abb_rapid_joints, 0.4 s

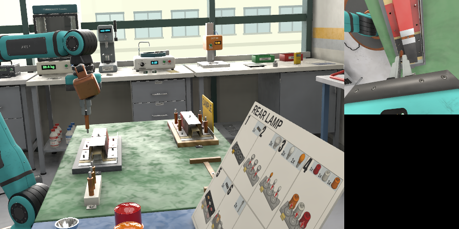R joints 14 -31 119 0 92 59, 331 -66 166, 0 0 -100, 96 29 0, 7. Camera 869 -1365 442, -18 96 -21, 98 18 -4
MoveAbsJ [13.6,-31.0,118.7,-0.3,92.3,59.5], vmax, fine, tool0;
g_MoveTo 6.5;

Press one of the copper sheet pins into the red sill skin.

MoveAbsJ [-2.5,-35.2,120.6,0.2,94.5,75.6], vmax, fine, tool0;
g_MoveTo 0.0;
